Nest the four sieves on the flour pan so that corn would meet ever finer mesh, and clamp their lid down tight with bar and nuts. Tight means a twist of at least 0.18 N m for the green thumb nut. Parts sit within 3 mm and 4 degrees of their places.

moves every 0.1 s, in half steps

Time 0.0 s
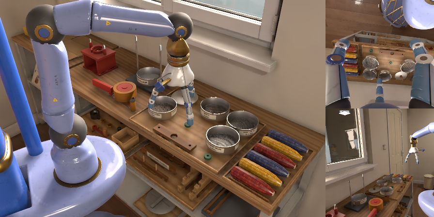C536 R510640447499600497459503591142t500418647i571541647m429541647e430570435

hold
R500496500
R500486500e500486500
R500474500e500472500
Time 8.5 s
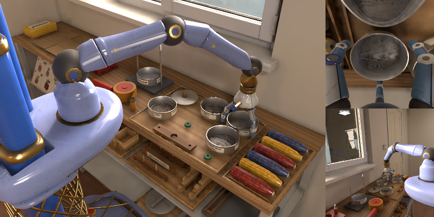C536 R578700502499600497469502595140t500422646i568539646m432539646e507600495

Rt500512500i490494500m510494500
Rt500505501i495497502m506497502
Rt500514502i481489503m519489503
Rt500526502i465480501m534480501
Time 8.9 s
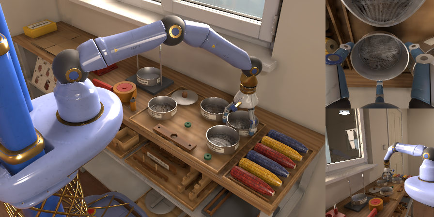C536 R578700502499600497469502595119t500432648i559534648m442533648e507600495

Rt500537499i453473494m546474494
hold
Rt500535498
hold
Rm544474493
Rt500533498i456474494m542475494
R500488500t500531499i459475495m540476495
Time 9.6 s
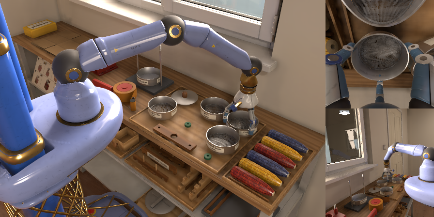C536 R578700502499600497470503595117t500433648i558534648m443533649e507600495

R500464500t500530499i460476496m539477496
R495434503t500529500i462477497m537478497
R484414511t500528500i463478497m536479497
R469412529t500527500i464478497m535480497
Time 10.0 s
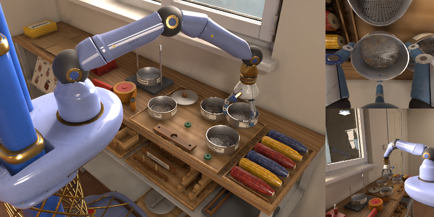C536 R577690502500600497470502595117t500433648i558534648m443533649e503590495

R452422547e455430533
R440436561t500526500i465479498m534480498
R433444565
R430448565
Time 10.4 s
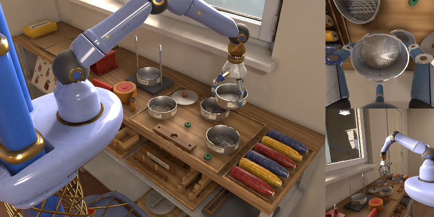C536 R564673515500600497470502595118t500433648i558534648m443533649e492574503

R429448566
R428448569
R428448569
R430448568
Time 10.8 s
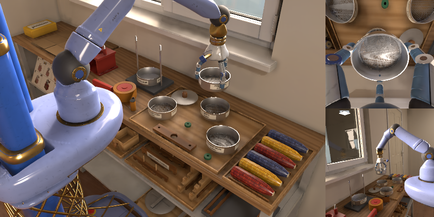C536 R549662530500600497470503595118t500433648i558534648m443533649e479563507

R430448568i466479498m533481498e444468521
R430446568e443472520
R430446568
R428446564
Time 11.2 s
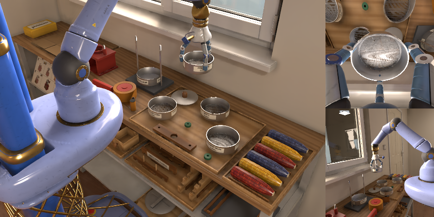C536 R533650545500600497470503595118t500433648i558533648m443533649e466556511

R430448565
R432454566499498503500
R429458570
R428466572
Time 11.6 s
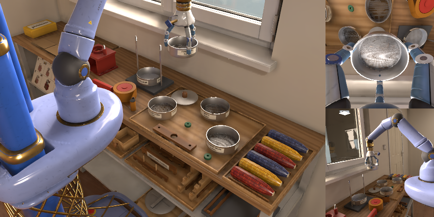C536 R519641557499600497469503595117t500433648i558533648m443533649e456552512

R426476573
R425486574
R423494572e465506527
R422498570e464510529
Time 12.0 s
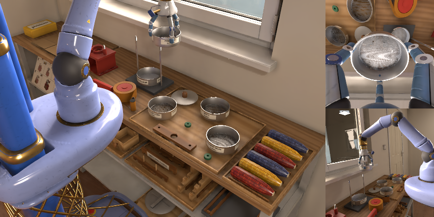C536 R502636574499600497469503595117t500433648i558533648m443533649e449552517

R422500573
R428502569
R437502560
R453510545
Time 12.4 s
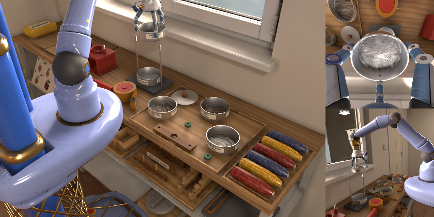C536 R484637591499600496469503595117t500433648i558533648m443533649e443556524

R471522525
R486522512
R495510503
hold
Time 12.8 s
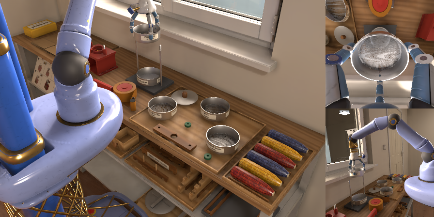C536 R480641595499600497469503595117t500433648i558533648m443533649e442558526

hold
hold
R501522502
R502550503
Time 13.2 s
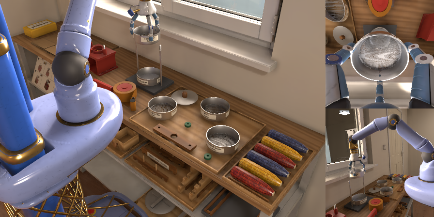C536 R480644595499600497469503595117t500433648i558533648m443533649e442559527

R503570505
R503582505
R501590502
R498594501e500536529
